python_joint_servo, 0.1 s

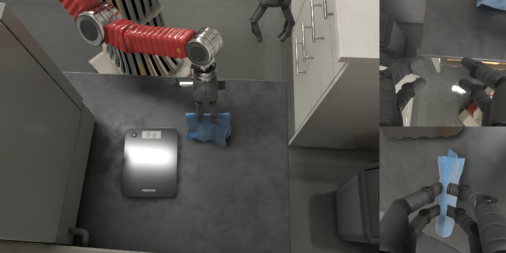R joints 58 2 -33 60 6 -97 -118, 706 -166 104, 33 -27 -91, -70 57 -42, 0, tips 19 -6 146, 18 9 146, -18 6 146, -18 -9 146. L joints 77 42 -81 91 -106 52 -82, 651 141 150, 44 -40 -81, -67 -74 0, 50, tips 18 33 147, 18 -33 147, -18 -33 147, -18 33 147. Torso joints 459. Camera 990 -412 1040, -29 19 -94, 65 76 -5
right.servo_j([1.012, 0.039, -0.572, 1.043, 0.104, -1.685, -2.057])
right.gripper.move(0.000)
right.move_thumb(0.019, -0.006, 0.146)
right.move_index(0.018, 0.009, 0.146)
right.move_middle(-0.018, 0.006, 0.146)
right.move_ring(-0.018, -0.009, 0.146)
left.servo_j([1.351, 0.737, -1.422, 1.587, -1.844, 0.913, -1.437])
left.gripper.move(0.050)
left.move_thumb(0.018, 0.033, 0.147)
left.move_index(0.018, -0.033, 0.147)
left.move_middle(-0.018, -0.033, 0.147)
left.move_ring(-0.018, 0.033, 0.147)
torso.move(0.459)

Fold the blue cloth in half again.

right.servo_j([0.931, 0.027, -0.608, 1.125, 0.069, -1.696, -1.997])
right.move_thumb(0.018, 0.029, 0.121)
right.move_index(0.018, -0.037, 0.109)
right.move_middle(-0.018, -0.040, 0.107)
right.move_ring(-0.018, 0.038, 0.108)
left.move_thumb(0.018, 0.033, 0.146)
left.move_middle(-0.018, -0.033, 0.146)
left.move_ring(-0.018, 0.034, 0.146)
